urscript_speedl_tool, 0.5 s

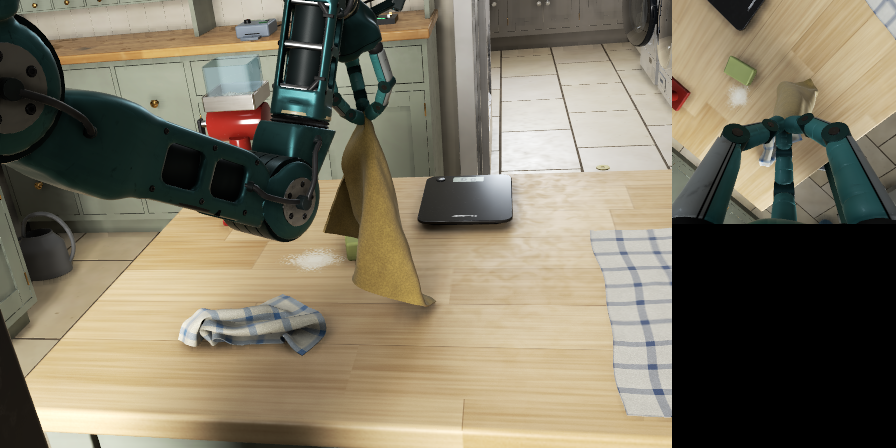R 6 281 974, 14 97 22, 4 21 -98, 0, tips 0 -7 153, 7 4 150, -7 4 154. Camera 1466, -5 41 91, 99 11 0

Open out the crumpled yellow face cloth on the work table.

speedl(in_tool([0.000, 0.000, 0.000, 0.00, 0.00, 0.00]), a=5)
rq_move(184)
set_thumb([0.000, 0.000, 0.000])
set_index([0.000, 0.000, 0.000])
set_middle([0.000, 0.000, 0.000])
